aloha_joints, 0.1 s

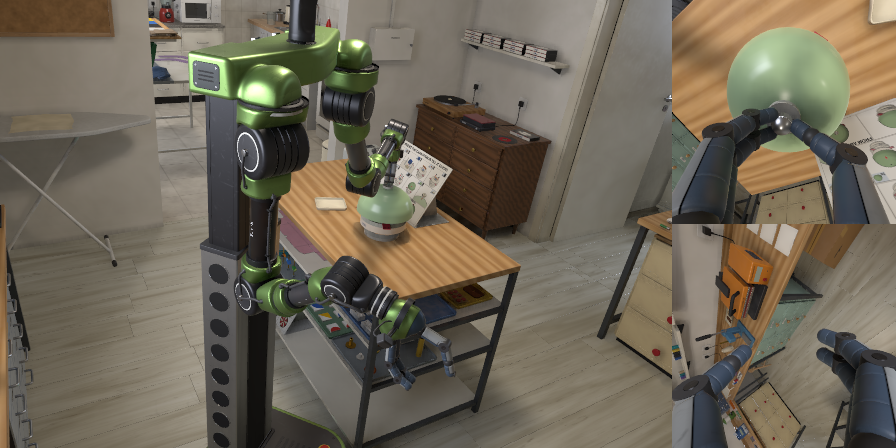R joints 27 -10 140 26 -55 154, 503 -362 385, 61 -13 -78, -79 0 -62, 72, tips 0 -45 145, 12 44 147, -12 44 147. L joints 89 29 82 -11 -77 -163, 72 822 244, 2 -8 -100, -29 95 -8, 12, tips 0 15 144, 12 -15 146, -12 -14 145. Torso joints 777. Base. Camera 578 -1159 1093, -30 83 -47, 92 38 9
[1.557, 0.502, 1.428, -0.186, -1.335, -2.846, 0.10, 0.000, 0.015, 0.144, 0.012, -0.015, 0.146, -0.012, -0.014, 0.145, 0.473, -0.178, 2.446, 0.457, -0.963, 2.688, 0.57, 0.000, -0.045, 0.145, 0.012, 0.044, 0.147, -0.012, 0.044, 0.147, 0.777, 0.000, 0.000, 0.000]

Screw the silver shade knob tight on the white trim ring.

[1.570, 0.491, 1.447, -0.112, -1.314, -2.962, 0.00, 0.000, -0.007, 0.133, 0.012, 0.001, 0.139, -0.012, 0.002, 0.139, 0.474, -0.178, 2.446, 0.458, -0.963, 2.687, 0.57, 0.000, -0.045, 0.145, 0.012, 0.044, 0.147, -0.012, 0.044, 0.147, 0.777, 0.000, 0.000, 0.000]
